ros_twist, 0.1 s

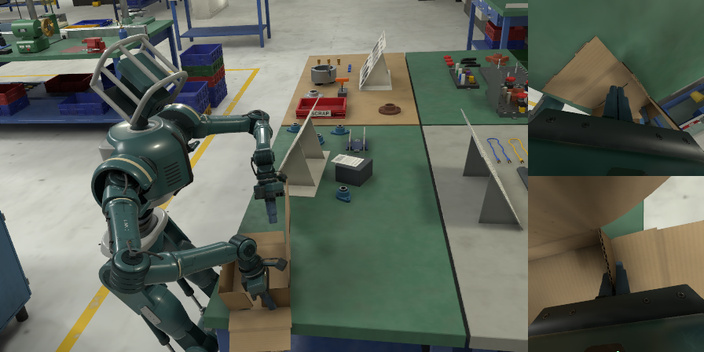R 460 -278 17, 30 6 -95, 20 -98 0, 2. L 404 46 87, 17 -45 -88, 74 -53 42, 0. Base. Camera 748 -1329 986, -23 86 -46, 97 21 -8

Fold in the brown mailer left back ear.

right_twist: {linear: {x: 0.000, y: 0.000, z: 0.000}, angular: {x: 0.00, y: 0.00, z: 0.00}}
right_gripper: {position: 0.000}
left_twist: {linear: {x: 0.097, y: 0.088, z: -0.062}, angular: {x: -0.46, y: 0.00, z: 0.08}}
left_gripper: {position: 0.005}
cmd_vel: {linear: {x: 0.000, y: 0.000}, angular: {z: 0.00}}
